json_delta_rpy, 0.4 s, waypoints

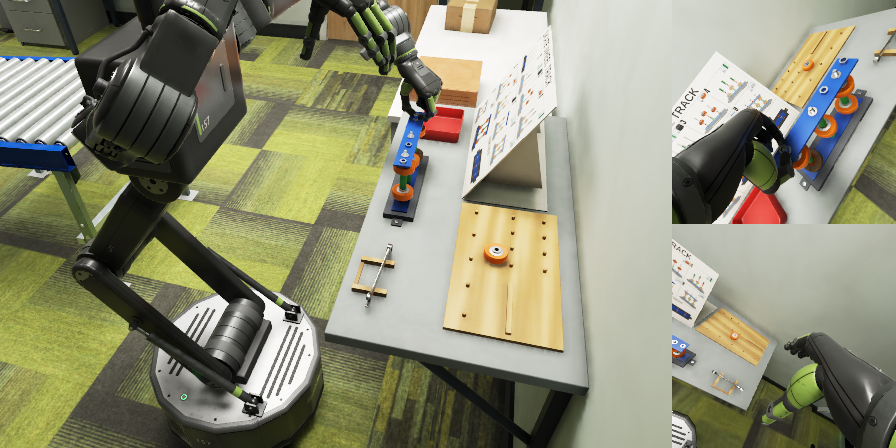R 405 -134 1282, 0 0 -100, 100 0 0, 96, tips 15 -12 123, 21 106 124, 4 106 125, -13 107 122, -28 104 102. L 461 286 946, 0 0 -100, -89 46 0, 2, tips 17 -33 107, 18 -56 108, 6 -45 63, -11 -43 56, -22 -42 51. Base. Camera 595 -816 1599, -22 71 -67, 96 27 -3

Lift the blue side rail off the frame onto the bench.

{"right": {"position": {"x": -0.1, "y": -0.6, "z": 0.0}, "rotation": {"roll": 0.1, "pitch": 0.0, "yaw": 0.0}}, "left": {"position": {"x": -1.5, "y": 0.9, "z": -0.1}, "rotation": {"roll": 0.2, "pitch": 0.2, "yaw": 29.5}, "grip": 0.00, "thumb": {"thumb_x": 1.6, "thumb_y": -6.7, "thumb_z": -3.1}, "index": {"index_x": 1.1, "index_y": 5.5, "index_z": -3.2}, "middle": {"middle_x": 0.0, "middle_y": -0.2, "middle_z": 0.1}, "ring": {"ring_x": -0.2, "ring_y": -0.2, "ring_z": -0.3}, "little": {"little_x": 0.5, "little_y": 0.2, "little_z": 0.3}}, "base": {"forward": -0.1, "left": -0.1, "turn_left": 0.0}}
